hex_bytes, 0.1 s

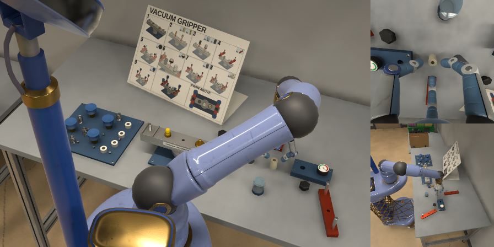R 291 1079 1025, -1 100 0, -68 0 73, 41, tips 0 -29 146, 25 14 146, -25 14 146. Base. Camera 1145, 1 68 73, 100 -1 0

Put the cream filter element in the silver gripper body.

7FF7FF822800800800B748008147FA7E17E87F481D7ED7F4800800800
